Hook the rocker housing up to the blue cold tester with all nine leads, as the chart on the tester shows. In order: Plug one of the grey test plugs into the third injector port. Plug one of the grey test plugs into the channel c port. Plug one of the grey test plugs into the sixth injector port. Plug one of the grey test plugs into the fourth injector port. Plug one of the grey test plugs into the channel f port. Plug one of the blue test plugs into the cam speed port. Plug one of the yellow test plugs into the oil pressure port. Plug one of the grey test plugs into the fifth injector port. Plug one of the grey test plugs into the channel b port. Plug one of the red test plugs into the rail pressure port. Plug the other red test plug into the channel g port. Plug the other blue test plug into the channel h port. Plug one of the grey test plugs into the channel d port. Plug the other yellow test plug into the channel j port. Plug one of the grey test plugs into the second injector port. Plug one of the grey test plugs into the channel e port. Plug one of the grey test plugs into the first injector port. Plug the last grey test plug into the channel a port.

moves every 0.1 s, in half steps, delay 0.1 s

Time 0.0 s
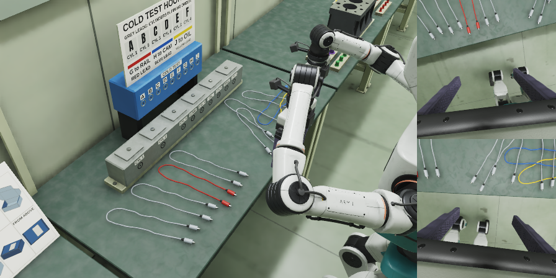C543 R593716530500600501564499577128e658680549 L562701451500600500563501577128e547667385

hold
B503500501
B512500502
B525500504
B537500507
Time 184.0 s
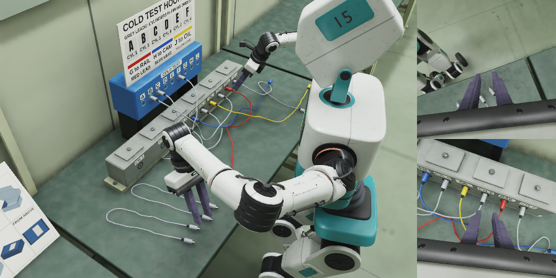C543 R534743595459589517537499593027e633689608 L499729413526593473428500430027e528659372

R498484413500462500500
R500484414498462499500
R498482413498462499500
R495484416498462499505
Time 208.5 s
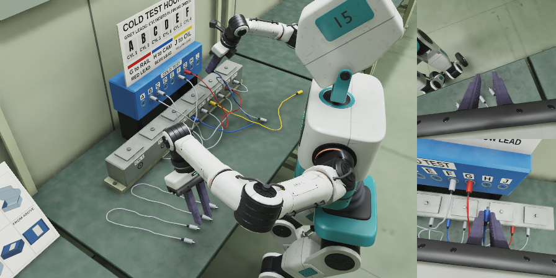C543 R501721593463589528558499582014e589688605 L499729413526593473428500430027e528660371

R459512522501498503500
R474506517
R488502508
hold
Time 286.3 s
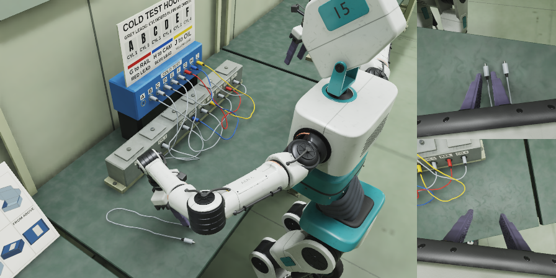C543 R592714603485597522581499559065e672677596 L488768438541591488472500404022e501686387

L517534494
L512522496
L505512498
L500504500
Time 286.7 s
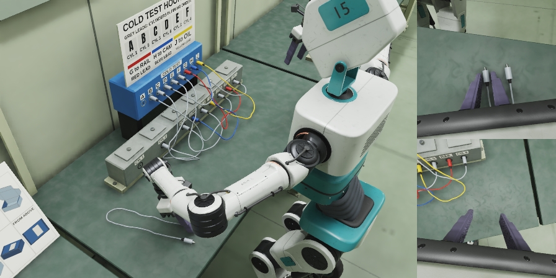C543 R592714603485597522581499559065e672677596 L491775436541591488472500404022e502687386

hold
hold
L500500500500498500478
hold
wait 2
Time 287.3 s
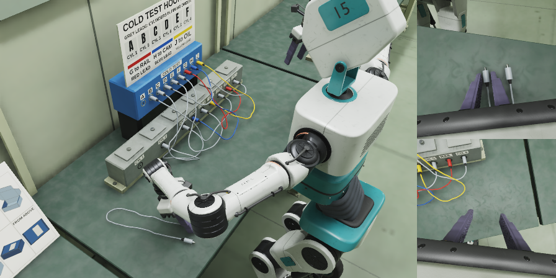C543 R592714603485597522581499559065e672677596 L491775436541591489473500404022e502687386

hold
hold
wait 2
L497476503500508500500
L496452505500516500500
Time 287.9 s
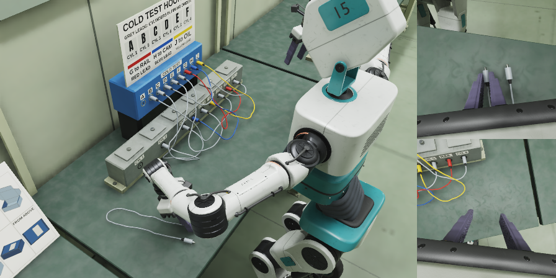C543 R592714603485597522581499559065e672677596 L491775436541591489473500404014e502687386

L494434509500524500500
L496430511500530500500
L495448513500534500500
L495472513499536497500
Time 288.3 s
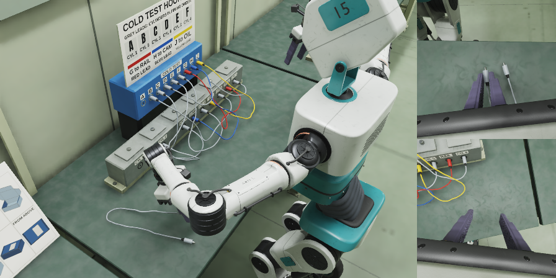C543 R592714603485597522581499559065e672677596 L490762438537591482457500410014e501685387

L495486513499536497500
L495492513500536500500
L493494512500536500500
L492494514500534500500
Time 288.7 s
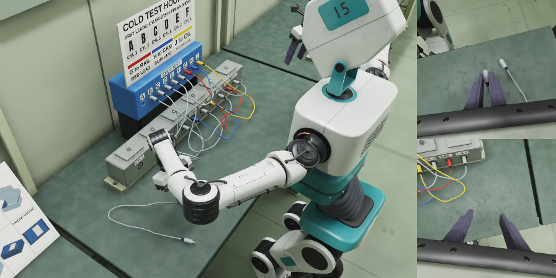C543 R592714603485597522581499559065e672677596 L488758441532591472434500425014e498683393

L492492514500534500500
L495492513500536500500
L492494514500536500500
L491494516500536500500
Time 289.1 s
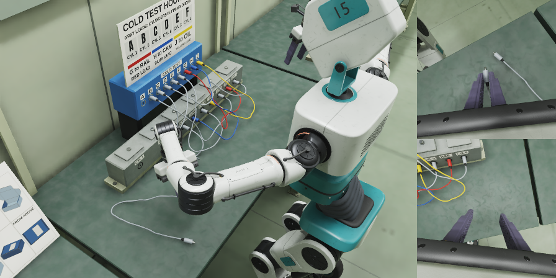C543 R592714603485597522581499559065e672677596 L487756444523591464416500446014e495681398

L492494514500536500500
L492492514500536500500
L494492515500536500500e494486519
Re501494498 L494494515500534500500
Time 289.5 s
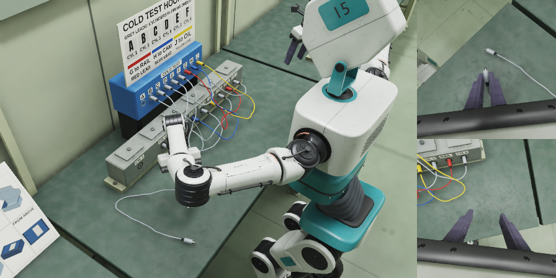C543 R592714603485597522581499559065e672677596 L485754448511590459403500474014e493679404

L492492514502534501500
L492494514502536501500
L491494516500536500500
L491494518500536500500
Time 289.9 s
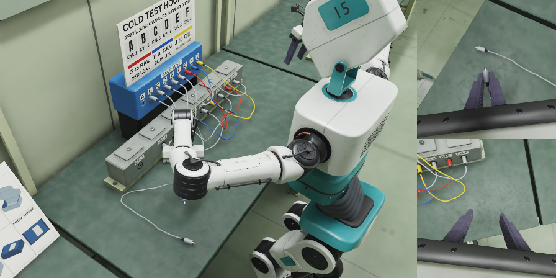C543 R592714603485597522581499559065e672676595 L483753451501591458400500498014e492677406

L493494517500536500500
L494492515500534500500
L491492516500534500500
L491494518500536500500
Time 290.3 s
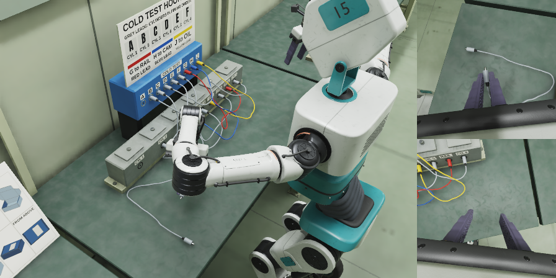C543 R592714603485597522581499559065e672676595 L481751455488591459404500528014e491676408

L491494516500536500500
L490496515500536500500
L488500514500536500500
L486504514500534500500
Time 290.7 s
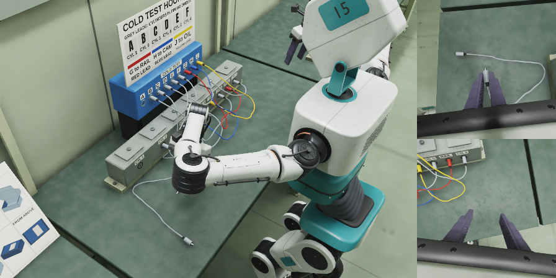C543 R592714603485597522581499559065e672676595 L480750459478591464414500551014e491676409

L486504514500534500500
L486504514500536500500
L486502514500536500500
L486502514500536500500e506496485
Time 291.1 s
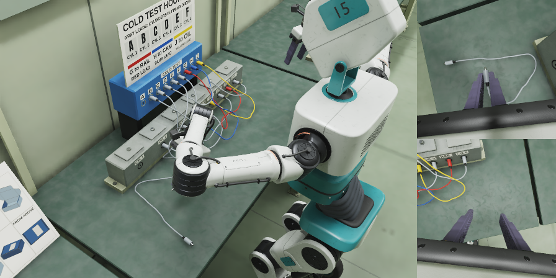C543 R592714603485597522581499559065e672676595 L476751462468591472434500575014e492676406

L483502515500536500500
L485502516500536500500
L487502516500534500500
L487502516500534500500
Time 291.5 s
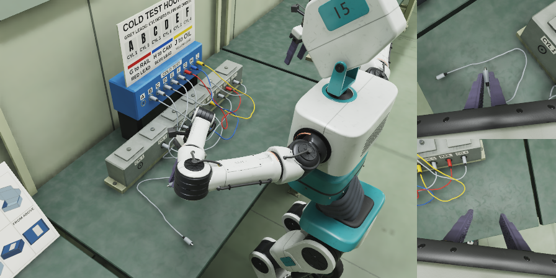C543 R592714603485597522581499559065e672676595 L473752465462590480454500589014e493676404

L485502516500536500500
L488502514502536501500
L488502514502536501500
L485502516500536500500
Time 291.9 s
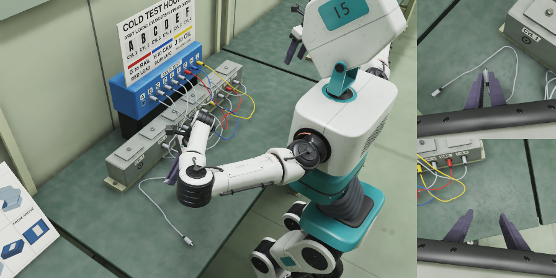C543 R592714603485597522581499559065e672676595 L471752469458590491479500598014e495678400

L487504516500536500500
L487504516500536500500
L488504514500536500500
L488502514500534500500
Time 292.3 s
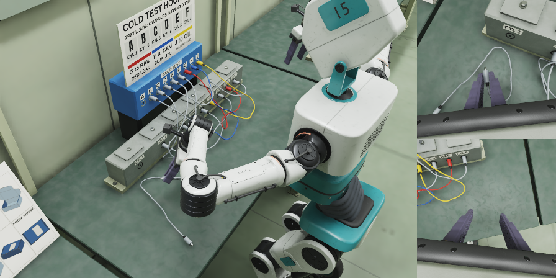C543 R592714603485597522581499559065e672676595 L468753472458591503507500600014e497680395

L487504516500534500500e509502484
L484506519500536500500e507500488
L472512527502536501500
L459518537501534498500
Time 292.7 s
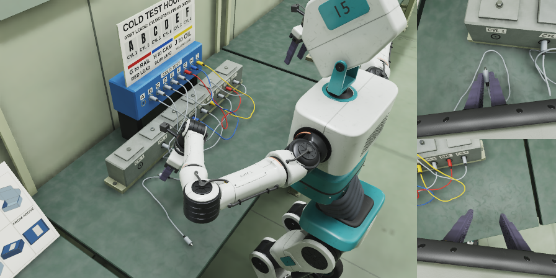C543 R592714603485597522581499559065e672676595 L465754476460591514534501594014e499681392

L446522547500530500500
L439522549500524500500
L450516538
L466508525502504501500
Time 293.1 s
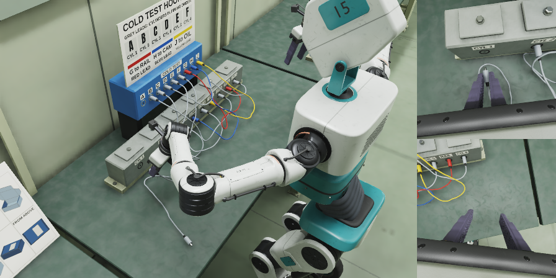C543 R592714603485597522581499559065e672676595 L454759485465591522554500584014e495681398

L484504513
L494500504
hold
hold
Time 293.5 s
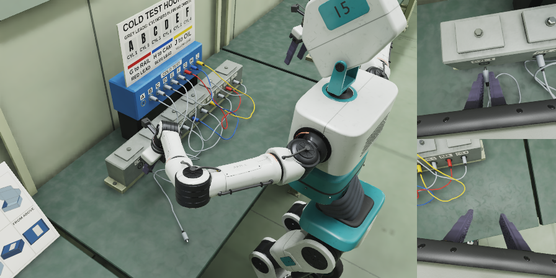C543 R592714603485597522581499559065e672676595 L449760489465591524556500583013e493681402

hold
hold
hold
hold
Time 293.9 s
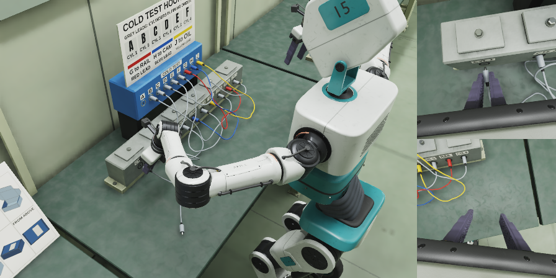C543 R592714603485597522581499559065e672676595 L449760489465591524555500583013e493681402

hold
L497500501
L492500503
L492500503
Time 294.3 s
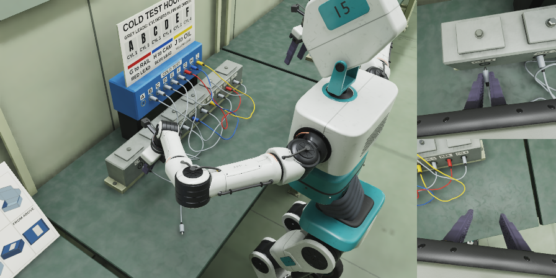C543 R592714603485597522581499559065e672676595 L448760489465591524555500583013e493681402

L494500504
L494500504
L494500504e499490508
L494498504e499490508
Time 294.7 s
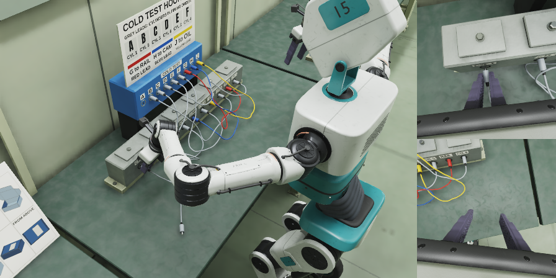C543 R592714603485597522581499559065e672676595 L447760490465591524555500583014e493680403

L492498503e498498506
L492500503499500502500
L492500503
L492500503
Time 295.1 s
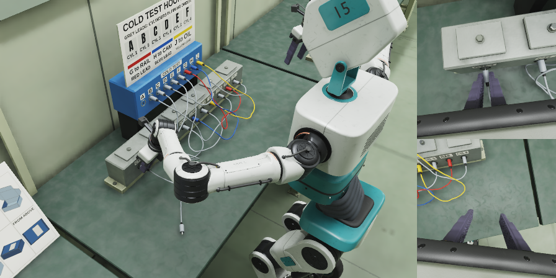C543 R593714603485597522581499559065e672676595 L447760490465591523556500583014e492679405

hold
hold
L490500504
L486498507
L485498509
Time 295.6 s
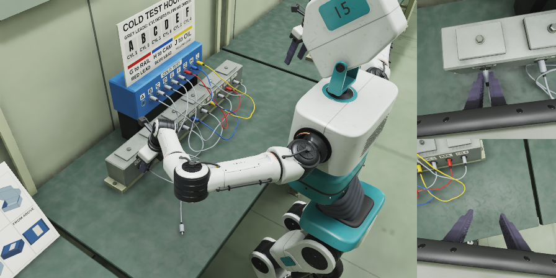C543 R593714603485597522581499559065e672676595 L446760490466591523556500583013e492679406

L484498508
L485498509
L486498507
hold
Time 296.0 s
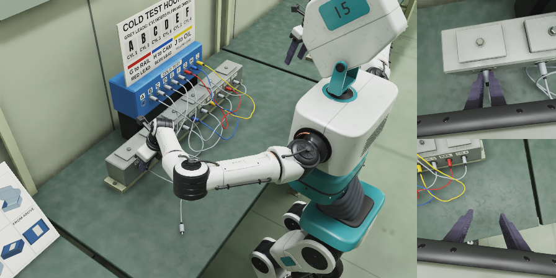C543 R593714603485597522581499559065e672676595 L445760491466591523556500583013e492679406

hold
L492498503
L497498501
L500498500
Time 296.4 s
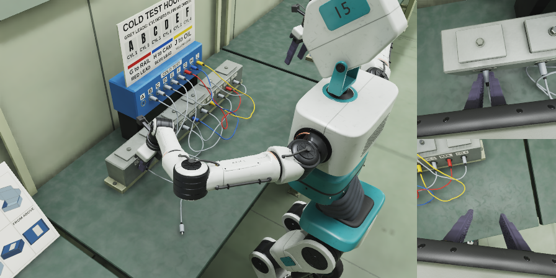C543 R593714603485597522581499559065e672676595 L445760491466591523556500583014e492679406

L503498497
hold
hold
hold
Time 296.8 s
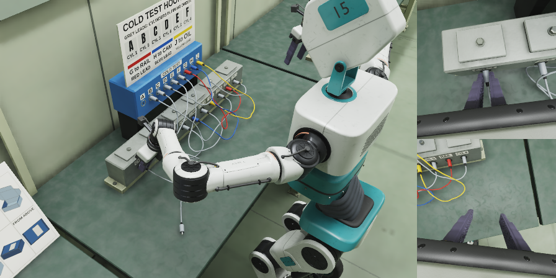C543 R592714603485597522581499558065e672676595 L445760491464590524556500583014e492679405

L503498497500500500514
hold
hold
hold
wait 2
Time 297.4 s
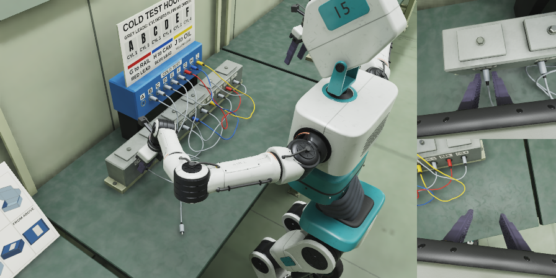C543 R592714603485597522581499559065e672676595 L446759490464590524556500583028e492679405

hold
hold
L509478493
L520456487500498500500
L534442475500490500500
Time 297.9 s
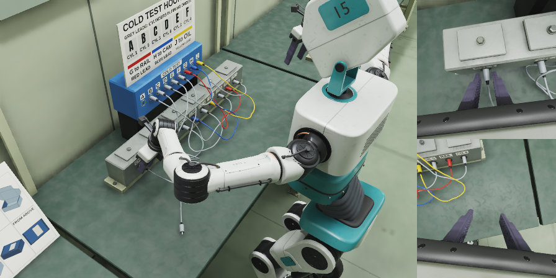C543 R592714603485597522581499559065e672676595 L446758490464590523556500583028e493679404

L544444462498482499500
L547460454500474500500
L544482451501466498500
L534494453499462497500
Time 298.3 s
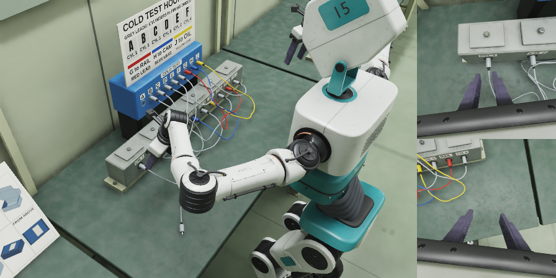C543 R592714603485597521581499559065e672676595 L455746482461590519545500589028e497678396

L527500459498462499504
L520502467500462500500e501492503
L516504472500462500500
L513504473498464499500
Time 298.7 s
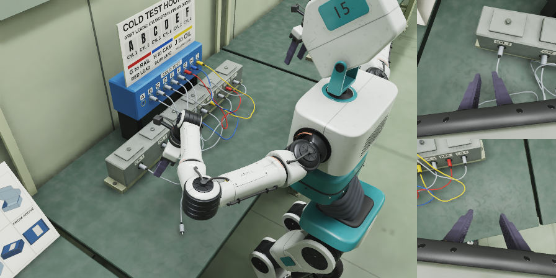C543 R592714603485597522581499559065e672676595 L461746473458590508517500599029e498679393

L514506476498464499500
L514508476500462500500
L515508474500462500500
L515506474498464499500
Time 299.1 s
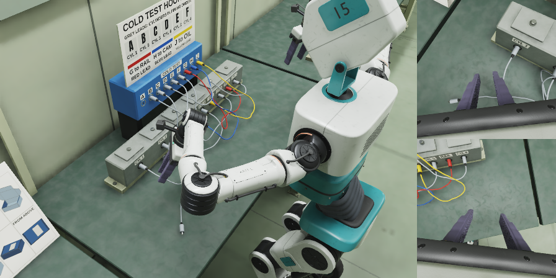C543 R592714603485597522581499559065e672676595 L464747468457590495489500599032e497678395

L514506476498464499503
L514506476499462502500
L516506476499462502500
L516506476500464500500
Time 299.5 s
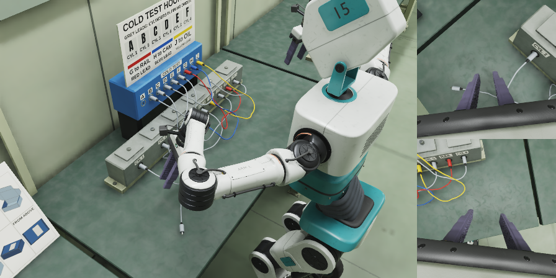C543 R592714603485597522581499559065e672676595 L467748462460590483461500592032e496677398

L516508476500464500496
L516506476500464500500e496492511
L515504478500464500500
L515504478500462500506
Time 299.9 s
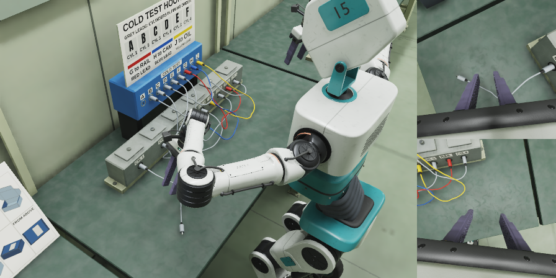C543 R592714603485597522581499559065e672676595 L471750457466590472437500578035e495676400

L513508477498462499500
L514510482498464499500
L513512484500464500500
L510512485500464500500
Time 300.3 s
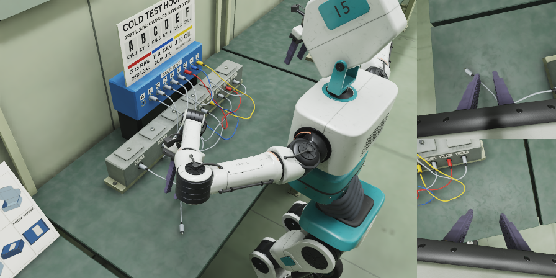C543 R592714603485597522581499559065e672675595 L474751452476590463417500556031e494677402

L510514485500464500500
L510516487497464501500
L512516487497462501504
L512514487500462500500
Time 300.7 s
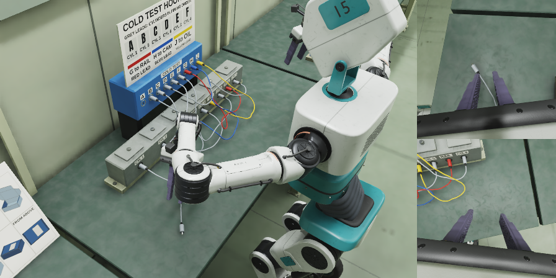C543 R592714603485597522581499559065e672675595 L476754449486589457405500531031e493678404

L510514487500464500500
L512516487500464500500e500500500
L511514489500466500497
L509510493500474500500
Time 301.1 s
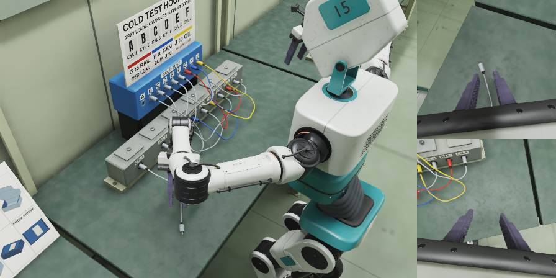C543 R592714603485597522581499559065e672675595 L479758445500589455400500499035e492679404

L507508494500482500500
hold
L500500500500498500500
hold
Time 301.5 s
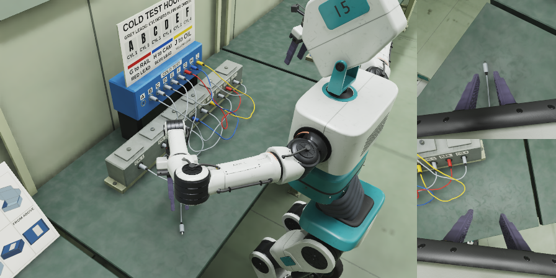C543 R592714603485597522581499559065e672675595 L480759444505589455401500488035e493680403

hold
hold
hold
hold
L500514494500500500491
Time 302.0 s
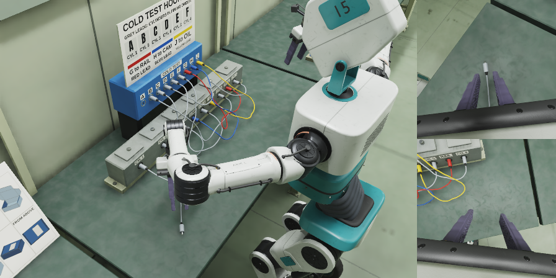C543 R592714603485597522581499559065e672675595 L480759444506589455401500488032e493680404

L502528486
L505538478
L506544474500498500500
L505546476
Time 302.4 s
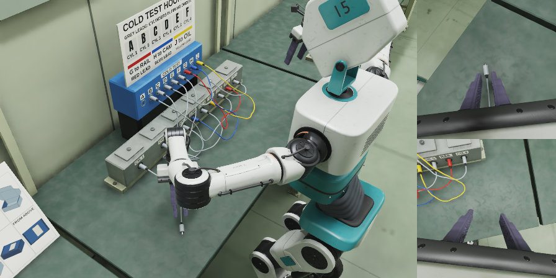C543 R592714603485597522581499559065e672675595 L480766441506589455401500488023e493682402

L505544476
L503534482
L500524489
hold
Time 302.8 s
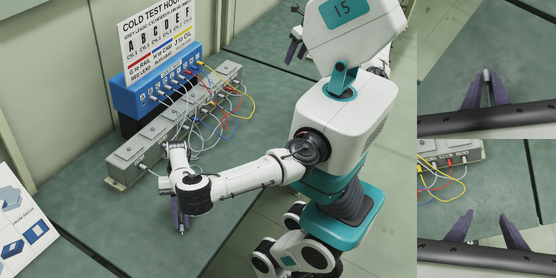C543 R592714603485597522581499559065e672675595 L481774436506589455401500487023e494685399

L501502498
hold
hold
L500500500500500500478
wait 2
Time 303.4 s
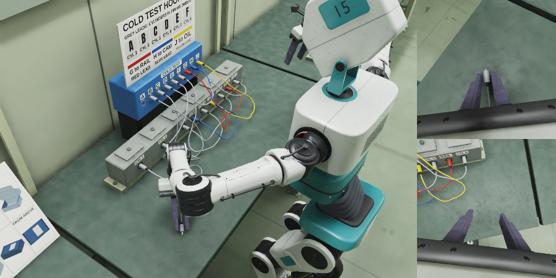C543 R592714603485597522581499559065e672675595 L481775436506589455401500487022e494685399

hold
hold
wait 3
L499478504500504500500
L499452508500508500500
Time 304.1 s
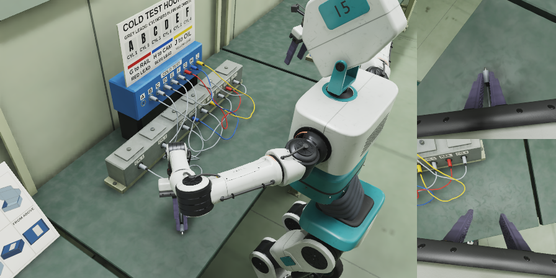C543 R592714603485597522581499559065e672675595 L481775436506589455401500487014e494685399

L501430513500514500500
L501418520500520500500e503474499
L498424527498526499500e497470512
L496440537498532499500
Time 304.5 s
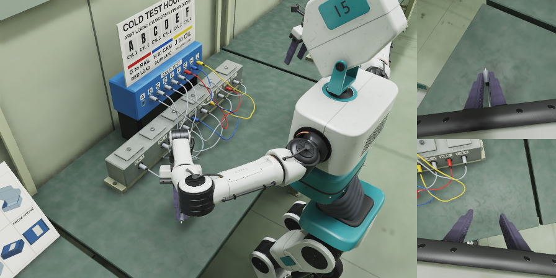C543 R592714603485597522581499559065e672675595 L481761439501590456400500498014e495681397

L497454540498534499500
L499462540500536500500
L498466542500536500500
L496464542500534500500
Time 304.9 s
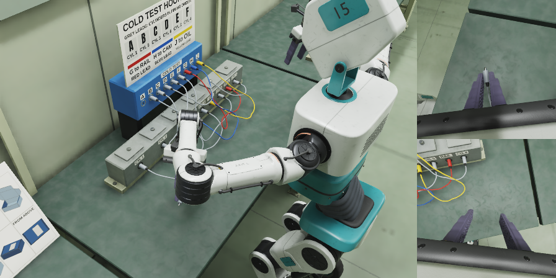C543 R592714603485597522581499559065e672676595 L481749449488589457404500527014e493675404

L498464542500534500500
L498464542500536500500
L497464544500536500500
L497464544500536500500
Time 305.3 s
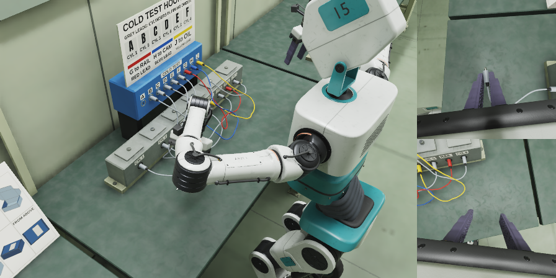C543 R592714603485597522581499559065e672676595 L480741458476589461415500552014e492671410

L499464545500536500500e499472523
L499464545501534498500e504464523
L498464547501534498500e507462520
L495466545500536500500e506470517
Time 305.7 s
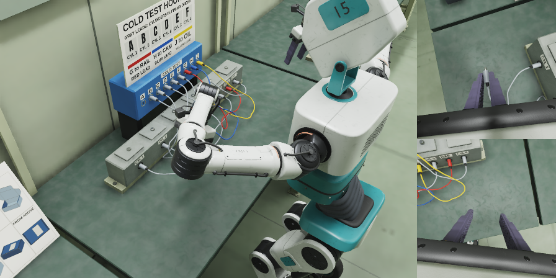C543 R592714603485597522581499559065e672676595 L480734467468589468429500571014e492666414

L490472546502536501500
L488478547502534501500
L485482548500534500500
L484480550500536500500
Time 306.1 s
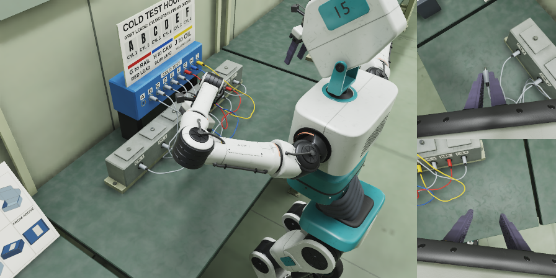C543 R592714603485597522581499559065e672676595 L478727477461589478451500587014e493661417

L484482550500536500500
L484482550502536501500
L484482550502536501500
L484482550500536500500
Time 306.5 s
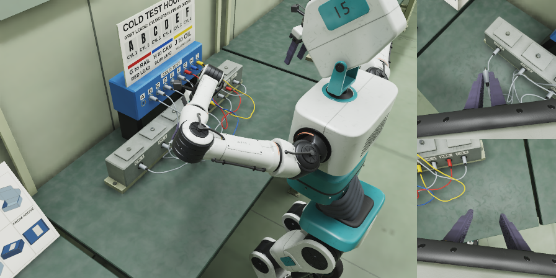C543 R592714603485597522581499559065e672676595 L475723489456589489477500597013e493660421

L484482550500536500500
L485482548502536501500e501492507
L488484547502534501500e501494507
L489484549502534501500e496506511
